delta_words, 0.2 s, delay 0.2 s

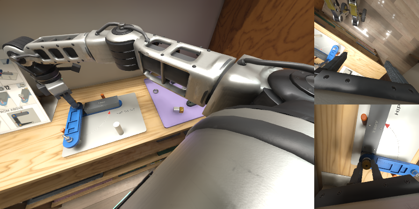R -355 344 302, 0 100 0, 72 0 -69, 25. L -404 80 -92, 0 100 0, -74 0 -67, 110. Base. Head -42 50. Camera 434, 0 77 64, 100 0 0

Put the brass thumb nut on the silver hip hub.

R right 0 tipaway 0 open 15 L right 0 B500500500 E500500
